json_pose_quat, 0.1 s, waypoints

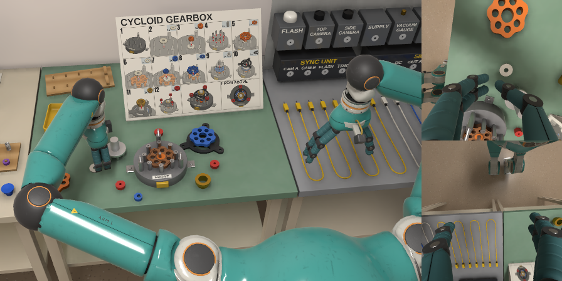R 346 -136 205, 0 0 -100, 0 100 0, 126, tips 0 -75 146, 12 74 147, -12 74 147. L 503 431 59, 0 0 -100, 97 26 0, 10, tips 0 14 145, 12 -13 146, -12 -13 146. Base. Camera -418 302 1081, 68 -12 -72, -13 -99 4
{"right": {"position": [0.346, -0.136, 0.205], "rotation": [0.000, 0.000, -1.000, 0.000], "gripper": 0.126, "thumb": [0.000, -0.075, 0.146], "index": [0.012, 0.074, 0.147], "middle": [-0.012, 0.074, 0.147]}, "left": {"position": [0.503, 0.431, 0.059], "rotation": [0.000, -0.609, -0.793, 0.002], "gripper": 0.010, "thumb": [0.000, 0.014, 0.145], "index": [0.012, -0.013, 0.146], "middle": [-0.012, -0.013, 0.146]}, "base": [0.000, 0.000, 0.000]}

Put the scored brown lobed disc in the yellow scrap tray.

{"left": {"position": [0.505, 0.416, 0.105], "rotation": [0.004, -0.480, -0.877, 0.002], "gripper": 0.066, "thumb": [0.000, 0.046, 0.146], "index": [0.012, -0.045, 0.147], "middle": [-0.012, -0.045, 0.146]}}
